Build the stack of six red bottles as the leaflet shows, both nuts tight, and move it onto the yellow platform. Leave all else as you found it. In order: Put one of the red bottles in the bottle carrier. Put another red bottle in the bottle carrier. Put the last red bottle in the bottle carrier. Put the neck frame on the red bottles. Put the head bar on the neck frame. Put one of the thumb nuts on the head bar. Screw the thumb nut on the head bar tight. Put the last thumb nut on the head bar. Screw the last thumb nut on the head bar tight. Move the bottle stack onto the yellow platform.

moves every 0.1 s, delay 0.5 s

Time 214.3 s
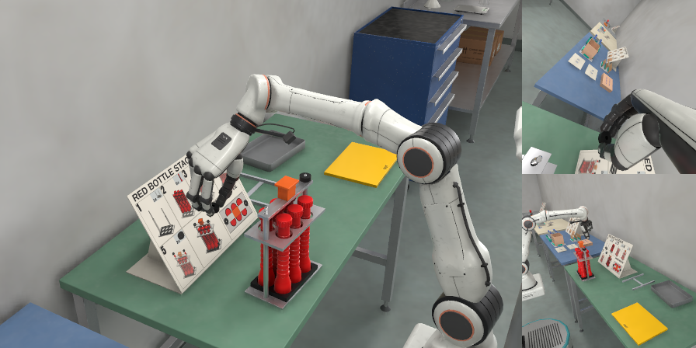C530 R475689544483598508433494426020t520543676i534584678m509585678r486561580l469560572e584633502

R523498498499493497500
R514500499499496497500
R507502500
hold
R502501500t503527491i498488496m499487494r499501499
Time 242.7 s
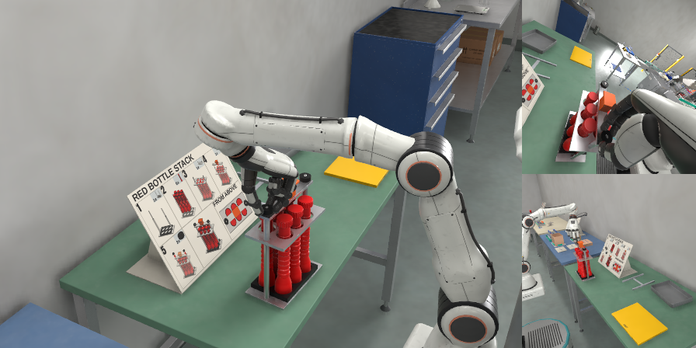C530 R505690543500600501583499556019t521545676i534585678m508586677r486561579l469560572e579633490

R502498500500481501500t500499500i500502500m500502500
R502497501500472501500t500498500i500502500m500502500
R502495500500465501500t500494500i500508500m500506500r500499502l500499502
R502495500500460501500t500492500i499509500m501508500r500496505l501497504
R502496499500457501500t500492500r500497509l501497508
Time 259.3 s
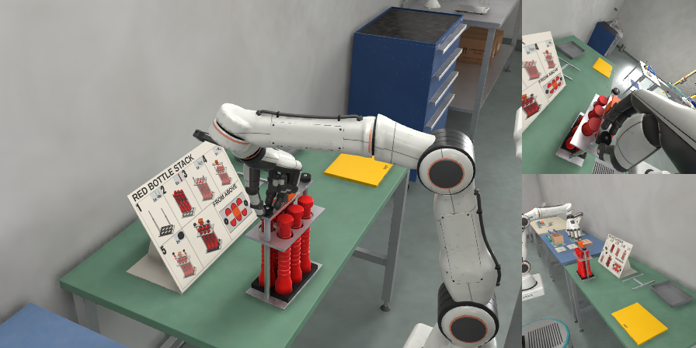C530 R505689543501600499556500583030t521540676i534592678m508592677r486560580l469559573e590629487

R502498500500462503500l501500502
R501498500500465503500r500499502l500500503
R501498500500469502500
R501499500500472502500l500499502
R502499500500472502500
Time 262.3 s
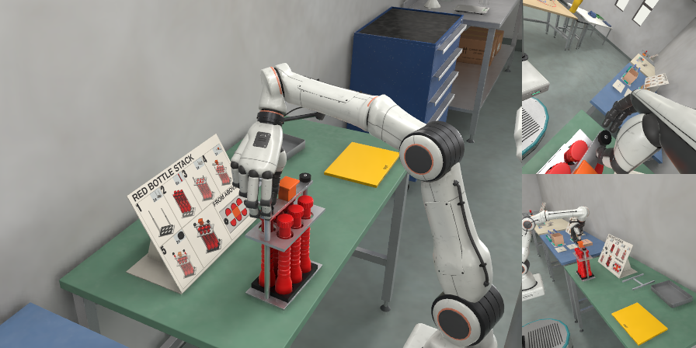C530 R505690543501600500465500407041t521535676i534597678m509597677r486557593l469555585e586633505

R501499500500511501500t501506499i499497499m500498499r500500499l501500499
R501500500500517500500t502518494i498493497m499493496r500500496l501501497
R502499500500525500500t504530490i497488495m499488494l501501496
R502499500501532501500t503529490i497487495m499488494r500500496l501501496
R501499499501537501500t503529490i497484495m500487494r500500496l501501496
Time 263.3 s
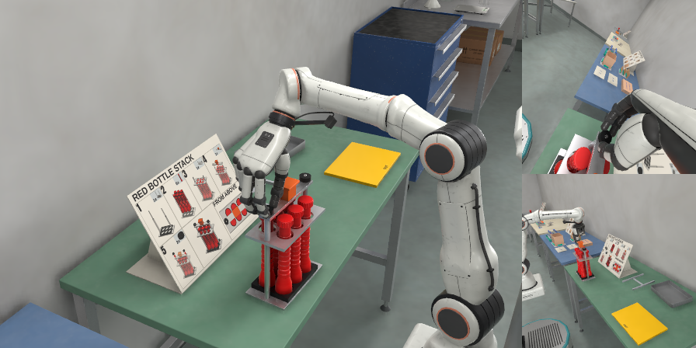C530 R505690543502600499430501429021t521545676i534588678m508586677r486557590l470556581e596629496

R501498499502531501500
R501498499502529501500r500501497l500501497
R501499499501528501500r499502498
R501499499501528500500
R501499499501528500500
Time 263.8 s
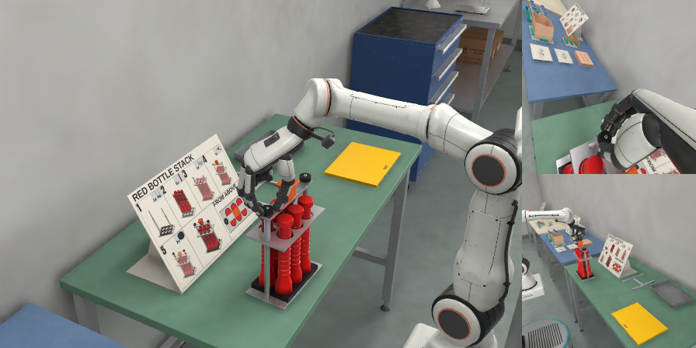C530 R505690543501600499400501492021t521544676i534587678m509586677r486558584l470558576e611627480

R500499499501527500500
R500499499501528499500
R500499499501530499500
R500499500501532499500
R500499500501536499500t505528490r500501499
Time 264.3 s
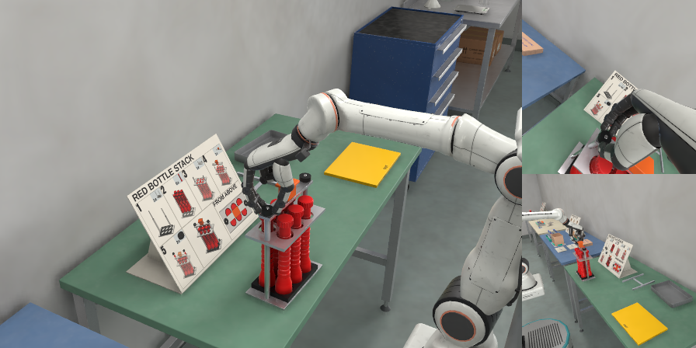C530 R505690543500600499412501547020t521544676i534587678m509586677r486560580l469559572e621628473

R500499500501539499500
R500499500500541499500
R500499500500542498500
R500498500500542498500
R500498500500541498500
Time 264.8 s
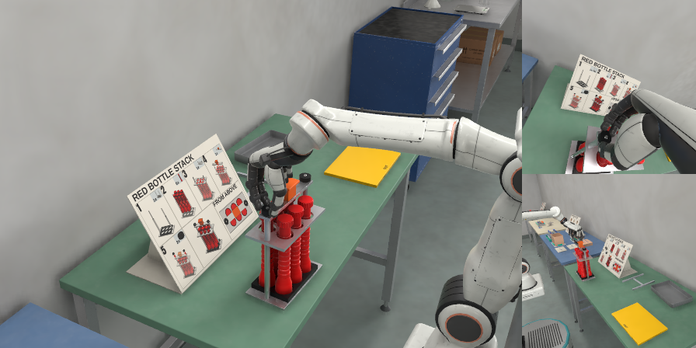C530 R505690543499600499444500583020t521545676i534587678m509586677r485560580l469559572e622628476

R500499501499542499500
R500499501499540499500
R500498501499534498500
R500498501499526499500
R501499501499515499500
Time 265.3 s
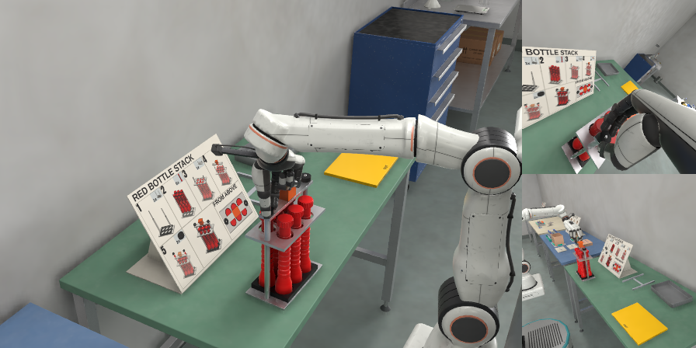C530 R505690543499600500524500597020t521544676i534587678m509585677r486561579l469559572e603627483

hold
R501498501
R501498501500500500500
hold
hold
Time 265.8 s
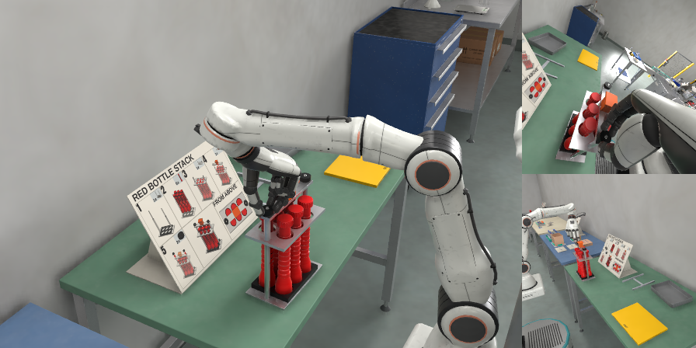C530 R505690542499600500579500561020t521545676i534587678m509585677r486561579l469559572e582632489

R501498501500498500500t504523493i498488496m499490496
R502498501500496500500t501509498i499495499m500496499
R502498501500493500500t500499500i500501500m500501500
R501498501500489501500i500501500
R501497501500481501500t500499500i500502500m500502500
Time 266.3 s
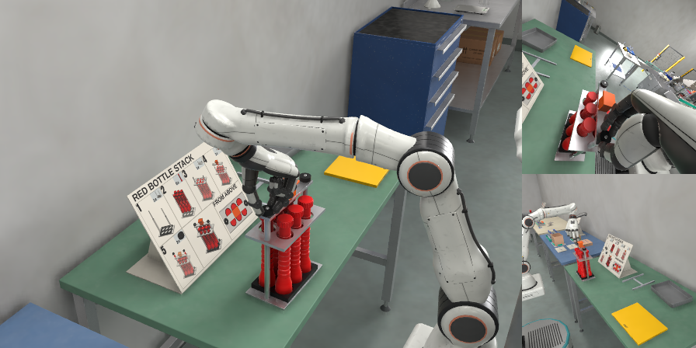C530 R505690542500600500582500557020t521544676i534587678m509585677r486561579l469559572e580633490

R501496500501473500500t500499500i500502500m500502500
R501496500501466500500t500496500i500505500m500506500r500499501l500499501
R501496500500460501500t500492500i500507500m500511500r500500505l500498505
R502497500500458502500t500494500r500498505
R503498500500457502500t500497500i499504500m500505500r500497510l501498508
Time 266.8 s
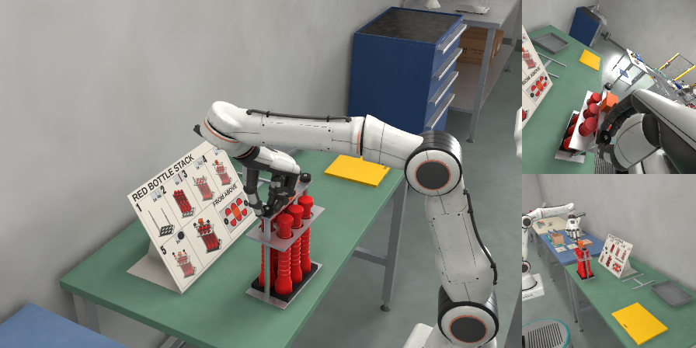C530 R505690543500600499573500568024t521542676i534589678m509587678r486561579l469559572e583631489

R502498499500457502500r500499506l501499505
R502498499500459502500t500501500m500499500r500500505l500500504
R502498499501461502500r500500503l500500502
R502499500500464502500r500500503l500500502
R502499500500467502500l501500502
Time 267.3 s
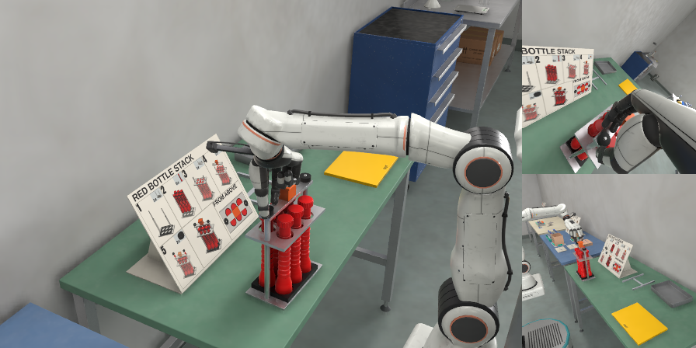C530 R505689543501600499511501599041t521535676i534596678m509598678r486559584l469557577e602627483

R502499501500469502500r500499502l501500502
R501499501500471502500
R501499501499473502500r500499501l500499501
R501500501499473501500
R501500500499473501500
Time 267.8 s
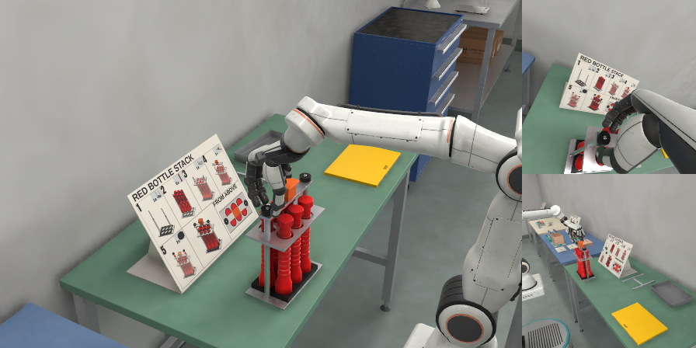C530 R505689543502600499441502581040t522536676i533597678m509598678r486558592l469556583e621627476

R501500500499472501500
R501499500499471501500
R501500500499471501500
R501500501499469500500
R501500501499466500500
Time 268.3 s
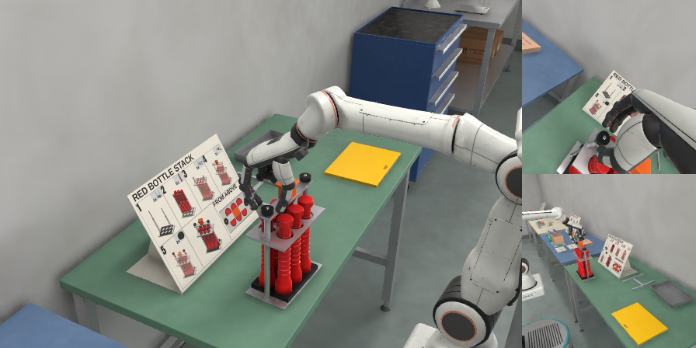C530 R505688543501600500408501539040t522536676i533597678m509598678r486557594l469555585e621628473

R500500500498463500500
R500500500498460499500
R500500501498458499500
R500502501498457499500
R500503500498461498500
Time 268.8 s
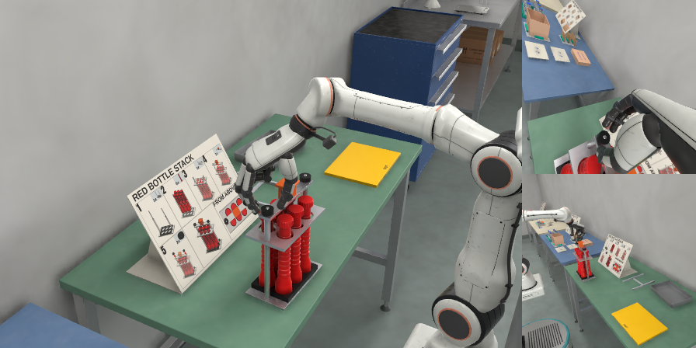C530 R505688543500600501401500483040t522536676i533597678m509598678r486557594l469555585e612627479

R500503499498469498500
R500502499498478498500
R500501500499489498500
hold
R501500499
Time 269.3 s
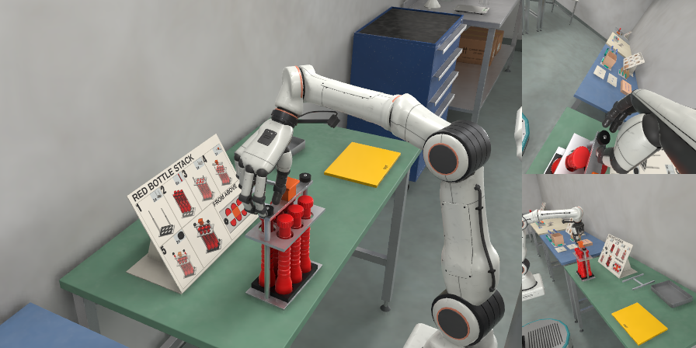C530 R505689543498600501441500419040t522536676i533597678m509598678r486557594l469555585e595629497

hold
R502499499499501500500t500504500i500495500m500495500
R502499498499502500500t500509500i500490500m500490500
R502500498500503500500t500511500i500488500m500488500
R502500498500504500500t500510500i500494500m500494500
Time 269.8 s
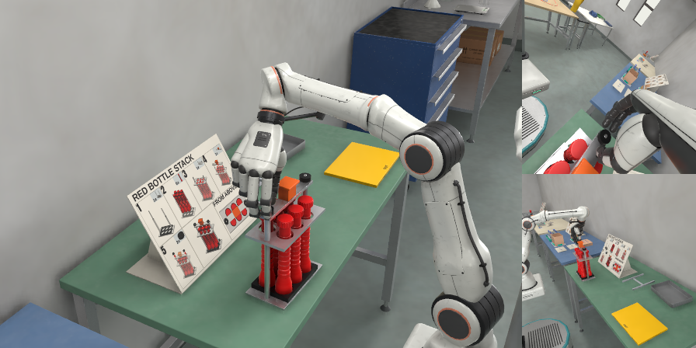C530 R505690543500600500465500406040t522536676i533597678m509598678r486557594l469555585e586633505

R502499499500505500500t500497500i500494500m500499500
R501500499500510500500t501508497i499496498m500495497r500500499l501500499
R501500499500517500500t503520493i499491496m499489495r500500496l501501496
R502499499501525500500t504532489i498488495m499485493
R502499499501531501500m499486494r500500496l501501496
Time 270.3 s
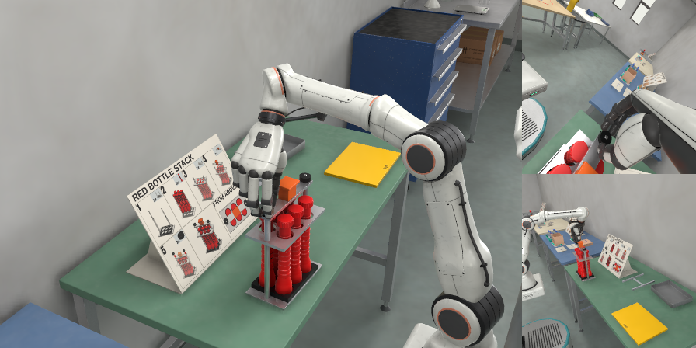C530 R505690543500600500462500408024t521542677i534587678m509588678r486557594l469555585e587633504

R502498499501535501500r500500496l501501496
R502498499501536501500r500500496
R502498499501537502500r500501496l500501497
R502498499501537502500m499485494r500501496l500501497
R502498499502536501500
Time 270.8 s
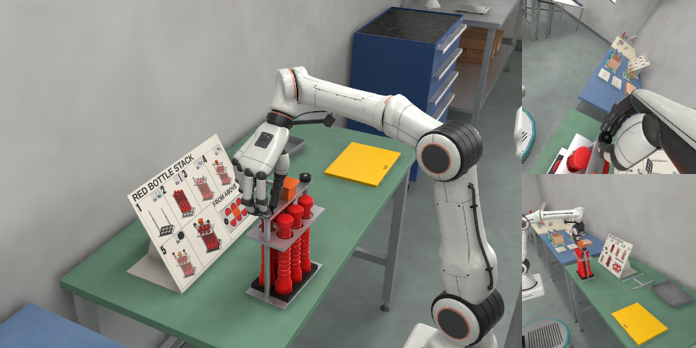C530 R505690542502600500435501424020t521544676i534585677m509587677r486557590l470556581e593630499

R502498499502533501500i497488496r500501496l500501497
R502498499502531501500
R502498499501530500500
R502498499501527500500r499502498l500501498
R502498499502524500500
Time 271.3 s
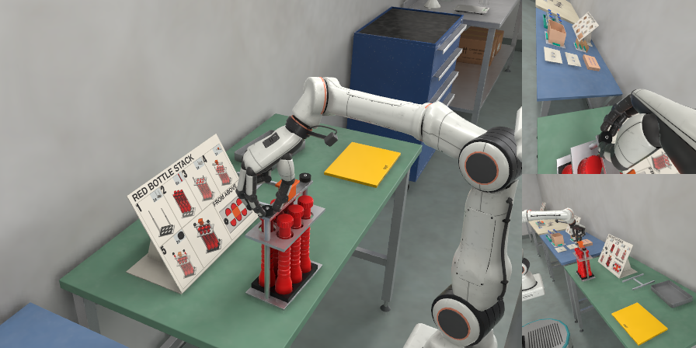C530 R505690543501600498402501483020t521545676i534585677m508588677r486557584l470558576e608627483

R502498499502518500500
Rt504528491i498487496r500502499
R501498500501502500500
hold
R502498500
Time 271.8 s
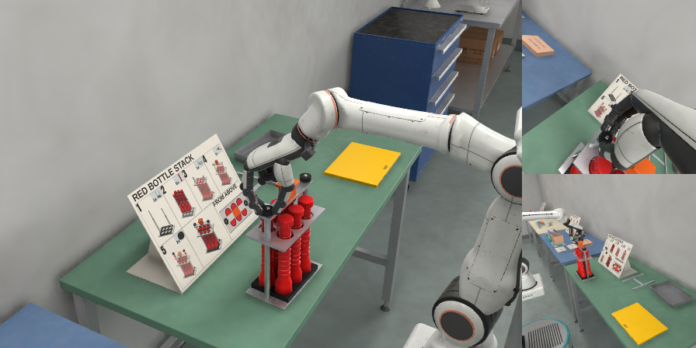C530 R505690542500600498407501537020t521545676i533585678m508588678r486559580l469559573e620627474

hold
R502498500500504500500
R502498500500510500500
R502498500500518499500
R502499500500524499500
R501498500501522500500
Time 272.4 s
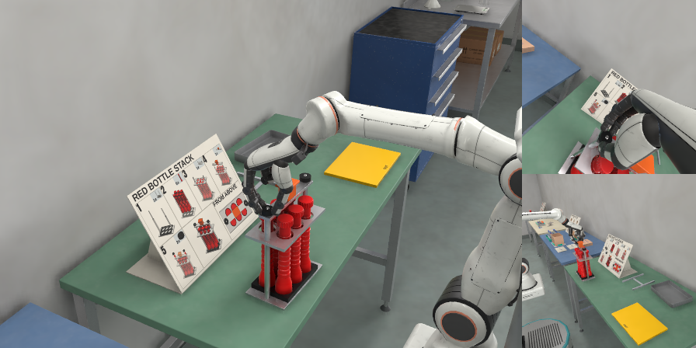C530 R505690542500600500412500548020t520545676i533585678m508588678r486561579l469560572e622628473

R501498500501513500500
Rt507527490
R502498501
hold
R502498500500503499500
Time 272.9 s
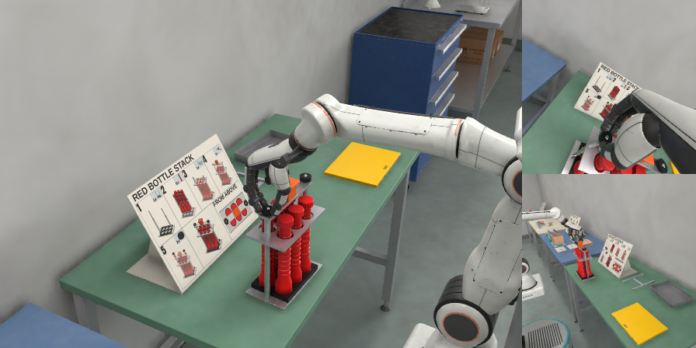C530 R505690542500600499426500567020t520545676i534585678m508588678r486561579l469560572e624628474

R502499500500509499500
R502499500500517500500
R502499500500524500500
R502499500500523499500t508527491i497487495m500483493
R502499501500513499500
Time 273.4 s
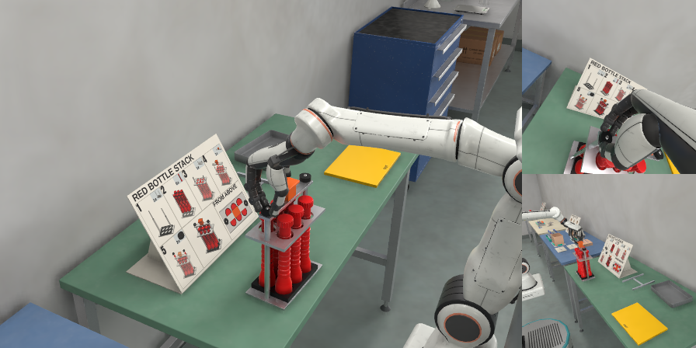C530 R505690542499600500434500575020t519545676i534585678m508588678r486561579l469560572e624628474

hold
hold
R502498501t510527490i497487495m499483492
R502498501499502499500
R502498501499507499500
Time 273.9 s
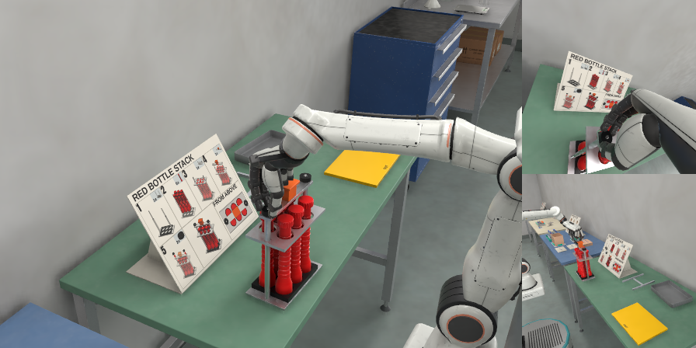C530 R505690542499600500460499592019t518546675i534585678m508588678r486561579l469560572e621627477

R502499501500513500500t511527491
R502499500500521500500
R502499500500526499500
R501499501500518499500
R501499501500508499500t513528491
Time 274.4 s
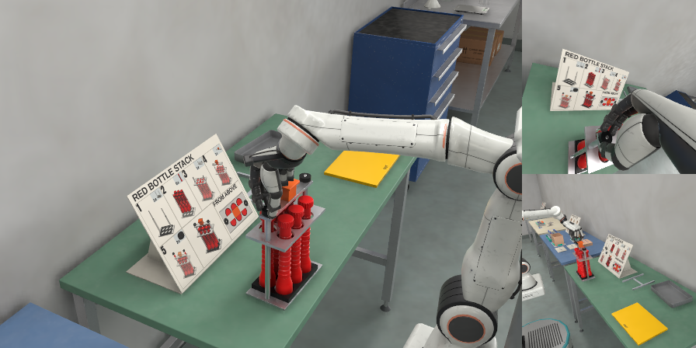C530 R505690542500600500464500593019t518545676i534584677m509588678r486561579l469560572e619627478

hold
hold
hold
Rt515528490
hold
